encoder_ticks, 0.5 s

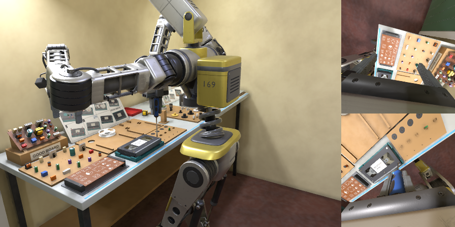R joints 150 -12 -134 132 -36 24 104, 240 -21 969, 0 0 -100, -41 -91 0, 25. L joints 55 87 -41 122 96 -103 -55, 324 375 1042, 0 0 -100, 100 0 0, 110. Torso joints 436. Base. Camera -421 881 1304, 52 -80 -30, -84 -54 -2
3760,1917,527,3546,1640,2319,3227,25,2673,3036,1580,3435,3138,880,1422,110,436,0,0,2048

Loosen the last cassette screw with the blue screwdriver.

3693,1955,547,3546,1475,2359,3138,0,2672,3036,1580,3435,3138,880,1422,110,436,0,0,2048
